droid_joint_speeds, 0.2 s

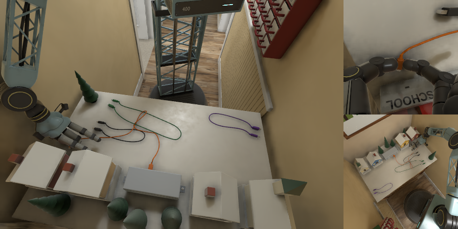R joints 70 74 22 67 -10 43 -118, 554 -659 9, 21 15 -97, 44 87 23, 7, tips 0 -17 158, 30 121 160, 0 14 160, -30 121 160. Torso joints 658. Base. Camera 923 -321 676, -52 15 -84, 24 97 2

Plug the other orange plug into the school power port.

[-0.01, 0.00, -0.01, 0.00, 0.00, -0.01, 0.02, 1.00, 0.000, 0.000, 0.000, 0.000, 0.000, 0.000, 0.000, -0.005, 0.001, 0.000, 0.000, 0.000, 0.000, 0.000, 0.000, 0.00]
